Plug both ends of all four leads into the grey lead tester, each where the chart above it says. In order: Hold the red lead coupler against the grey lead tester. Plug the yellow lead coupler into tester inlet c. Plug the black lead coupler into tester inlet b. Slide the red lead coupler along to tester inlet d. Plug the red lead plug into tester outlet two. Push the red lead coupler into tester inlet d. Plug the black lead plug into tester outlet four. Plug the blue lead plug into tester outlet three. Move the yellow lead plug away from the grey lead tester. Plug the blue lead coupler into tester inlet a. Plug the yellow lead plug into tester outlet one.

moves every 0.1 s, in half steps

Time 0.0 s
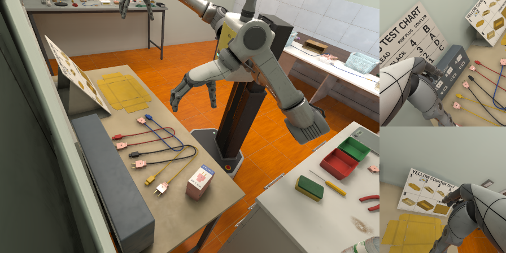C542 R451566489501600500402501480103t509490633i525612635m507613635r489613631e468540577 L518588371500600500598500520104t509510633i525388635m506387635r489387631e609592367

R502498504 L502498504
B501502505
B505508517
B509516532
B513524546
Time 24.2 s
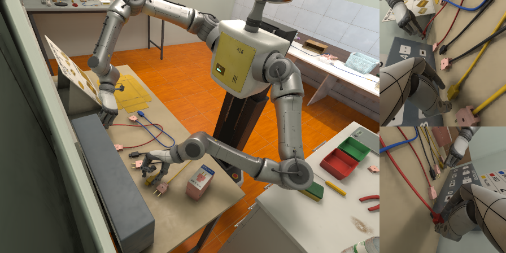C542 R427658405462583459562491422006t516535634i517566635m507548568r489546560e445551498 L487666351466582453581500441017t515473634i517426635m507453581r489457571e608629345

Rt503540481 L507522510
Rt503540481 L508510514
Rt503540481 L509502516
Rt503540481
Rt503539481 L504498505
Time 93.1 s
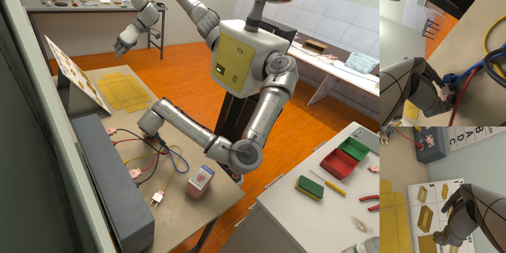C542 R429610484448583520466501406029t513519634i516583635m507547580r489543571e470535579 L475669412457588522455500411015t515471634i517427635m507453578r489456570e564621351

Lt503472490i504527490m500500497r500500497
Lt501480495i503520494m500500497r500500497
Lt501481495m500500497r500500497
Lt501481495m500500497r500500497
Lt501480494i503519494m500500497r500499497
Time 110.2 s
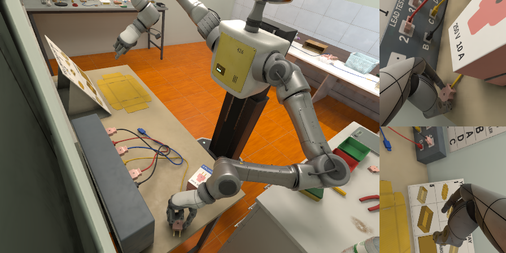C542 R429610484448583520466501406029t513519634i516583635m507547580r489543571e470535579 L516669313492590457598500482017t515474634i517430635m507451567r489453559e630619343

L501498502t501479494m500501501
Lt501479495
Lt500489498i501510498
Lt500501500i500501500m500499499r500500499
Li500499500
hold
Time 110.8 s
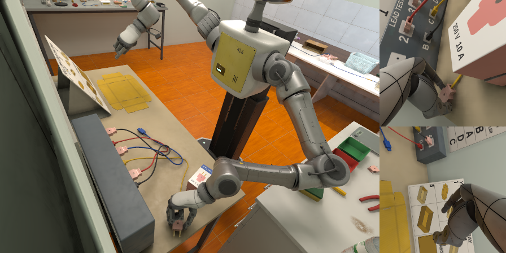C542 R429610484448583520466501406029t513519634i516583635m507547580r489543571e470535579 L516669313492590456598500482020t514476634i516428636m507451567r489453559e629619343

Lt500500499i500499500
Lt500501500i500499500m500500501r500500501
Lt499504500i500495500m500501502
Lt499506500i500491499m500502507r500502505
Lt499504500i500493500m500502508r500501505
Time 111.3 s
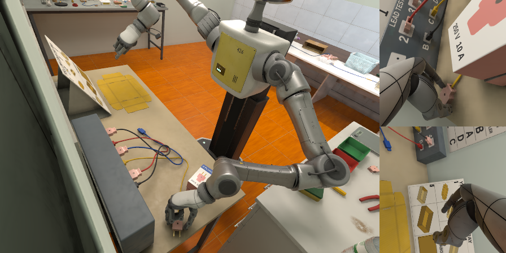C542 R429610484448583520466501406029t513519634i516583635m507547580r489543571e470535579 L516669314492590456598500482027t513481634i516421635m507452571r489454562e629619343

Lt500501500m500502508r500501506
Lt500498500m500500506r500501506
Lm500500504
L501488502m500500503r500502504
L502470504
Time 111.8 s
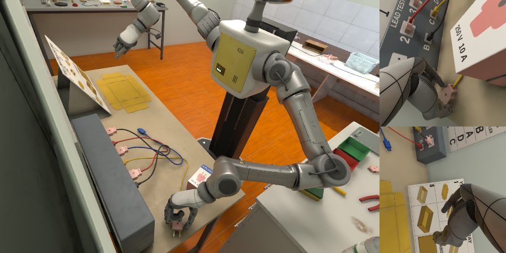C542 R429610484448583520466501406029t513519634i516583635m507547580r489543571e470535579 L516668314492590456598500482027t514479634i516419636m507453580r489456570e629618342

L499450512500506500500
L492432527500516500500
L486428541498526501500
L483436551498534501500
L479444555500536500500
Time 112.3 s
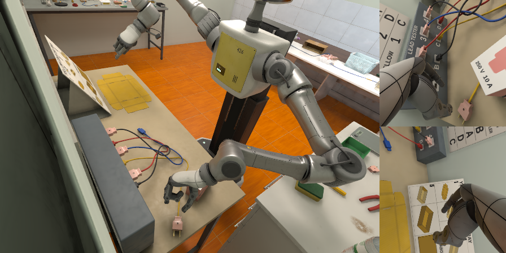C542 R429610484448583520466501406029t513519634i516583635m507547580r489543571e470535579 L513653322484589457594500465027t514479634i516419636m507453580r489457571e630607338

L477446556500536500500
L477448556498538501500
L476448559499538503500
L475450557501538502500
L476454554501538502500
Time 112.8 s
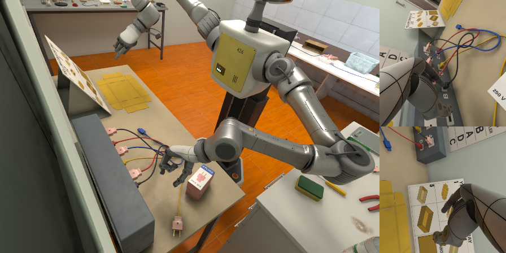C542 R429610484448583520466501406029t513519634i516583635m507547580r489543571e470535579 L505638338468588465574500432027t514479634i516419636m507453580r489457571e625597334

L476462554501538502500
L477474556500538500500
L477484556498538501500
L478490554499536503500
L478496554501536502500
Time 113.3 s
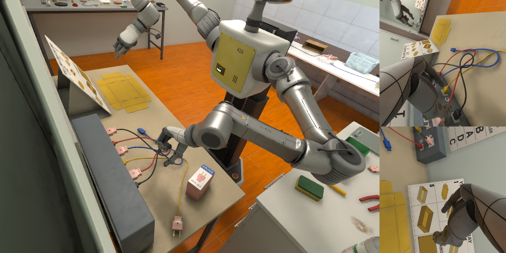C542 R429610484448583520466501406029t513519634i516583635m507547580r489543571e470535579 L498633351457587475549500413027t514479634i516419636m507453580r489457571e615595333

L478498554501538502500
L474496555501538502500
L474498555501536502500
L474500555501536502500
L476498554499536503500
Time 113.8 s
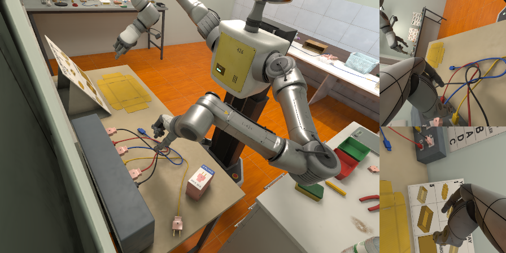C542 R429610484448583520466501406029t513519634i516583635m507547580r489543571e470535579 L489633368449586494513500401027t514479634i516419636m507453580r489457571e601599333

L477498556499536503500
L476498554501536502500
L474502555501538502500
L472504556501538502500
L471512559501536502500
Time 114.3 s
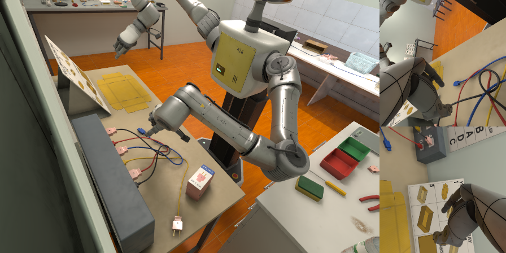C542 R429610484448583520466501406029t513519634i516583635m507547580r489543571e470535579 L481633384448585512477500403027t514479634i516419636m507453580r489457571e584603336

L472526565500534500500
L471542572499534503500
L468554576499534503500
L471558572501530502500
L474554564501526502500
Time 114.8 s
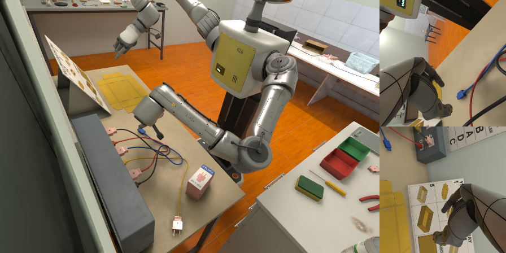C542 R429610484448583520466501406029t513519634i516583635m507547580r489543571e470535579 L473647405454584528448500414027t514479634i516419636m507453580r489457571e564611345

L479546551501522502500
L483532536501516502500e460508529
L491518519500510500500e474502516
L499506507e488502508
hold
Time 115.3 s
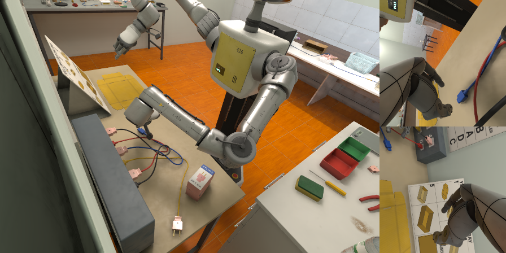C542 R429610484448583520466501406029t513519634i516583635m507547580r489543571e470535579 L469654412457584534439501421027t514479634i516419636m507453580r489457571e556615352

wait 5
L504498498
hold
hold
hold
L498508505498494501500t501497501i500504500
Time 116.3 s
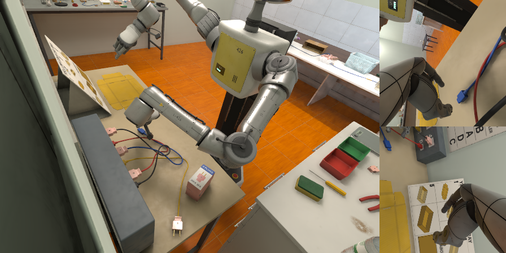C542 R429610484448583520466501406029t513519634i516583635m507547580r489543571e470535579 L469654412457584533440500420027t514479634i516419636m507453580r489457571e556615352

L492520512497486499500t501496501i500506500
L487532519498480496500t501496500
L484540523498476495500t500495499i500506499
L488542518497480497500t500498500i499501500
L494540511497488499500
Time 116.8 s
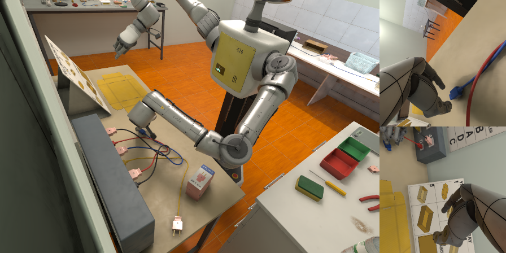C542 R429610485448583520466501406029t513519634i516583635m507547580r489543571e470535579 L465664416455586523454500411018t515474634i516426635m507453580r489457571e555620355

L501536506
L506530499
L512514492
L517502488
hold
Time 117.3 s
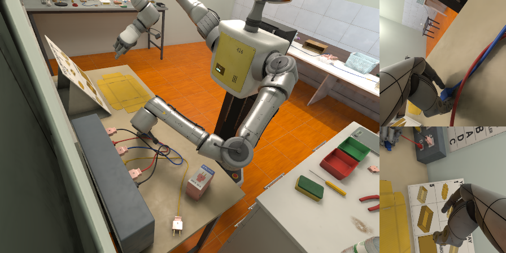C542 R429610484448583520466501406029t513519634i516583635m507547580r489543571e470535579 L467669415455586522455500411018t514474635i516425636m507453580r489457571e558623355

L505498498
hold
hold
Lt501495500i501505500
Lt501494500i500507500
Lt501494500i500507500
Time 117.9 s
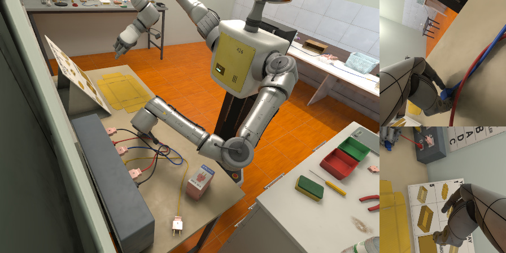C542 R429610485448583520466501406029t513519634i516583635m507547580r489543571e470535579 L467669415455586522455500411013t515470635i516429636m507453580r489457571e558623355

Lt501495500i500507500
Lt501495500i501507500
Lt501491497i502510497
Lt503474490i505526489m500500497r500499498
Lt505460481i508538479r500500497
